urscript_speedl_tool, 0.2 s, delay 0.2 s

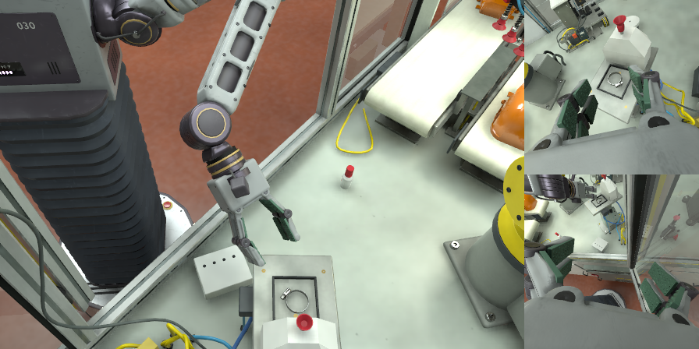R -466 509 495, 67 68 -28, -66 38 -65, 112. L 39 690 366, 50 62 -60, -79 4 -61, 64. Camera 1989, 3 80 60, 100 -3 0

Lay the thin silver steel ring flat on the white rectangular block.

speedl(in_tool([0.001, 0.000, 0.002, 0.00, 0.00, 0.00]), a=5) # right
rq_move(0) # right
speedl(in_tool([-0.008, 0.007, 0.050, 0.10, 0.02, -0.11]), a=5) # left
rq_move(110) # left
